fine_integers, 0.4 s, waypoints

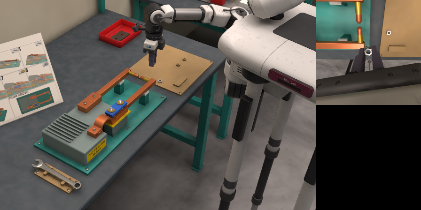R 647 29 1015, 0 0 -100, 41 -91 0, 16. Base. Camera -383 1175 2044, 51 -59 -63, -73 -68 5
64696,2852,101505,-30697,-6668,32,1621,0,0,0

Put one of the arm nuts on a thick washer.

61474,15236,101530,-28457,-13247,81,0,6,-3,0
